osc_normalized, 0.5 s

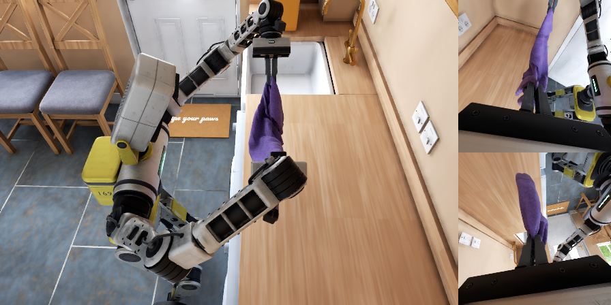R 446 -170 1361, -1 65 -76, -100 -2 0, 4. L 453 171 1358, 2 -77 -64, -100 -3 0, 5. Base. Camera 387 -644 1998, -6 64 -77, 100 4 -4

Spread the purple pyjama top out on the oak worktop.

[0.002, -0.074, 0.001, 0.000, 0.000, 0.000, 0.91, -0.004, 0.108, -0.002, 0.000, 0.000, 0.000, 0.92, 0.000, 0.000, 0.000]
